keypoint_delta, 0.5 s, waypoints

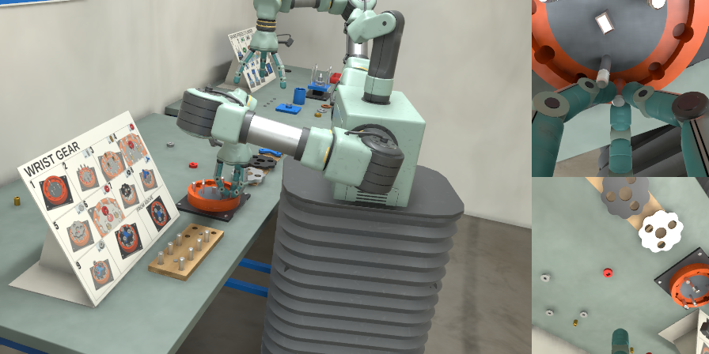R 24 382 1670, 0 100 0, -4 0 -100, 142, tips 0 -82 147, 71 41 147, -71 41 147. L -28 618 1332, 0 100 0, 25 0 97, 6, tips 0 10 146, 11 -6 146, -9 -5 146. Base. Camera 676, 4 39 92, 99 -11 0

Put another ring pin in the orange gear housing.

R500500500500500501500500501 L499501500503500508499500491t500505501i504498501m496497501 B500500500
